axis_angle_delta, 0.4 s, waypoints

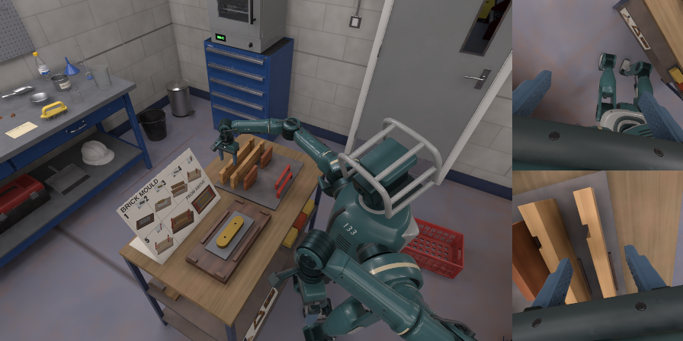R 489 -566 122, 0 0 -100, 83 -56 0, 66. L 320 266 403, 0 0 -100, 0 -100 0, 110. Base. Camera 474 570 1135, -8 -72 -69, -99 11 0

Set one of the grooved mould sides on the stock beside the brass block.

right position: -5.3 -7.5 -4.9; gripper: 4.2
base: 0.0 0.0 0.0
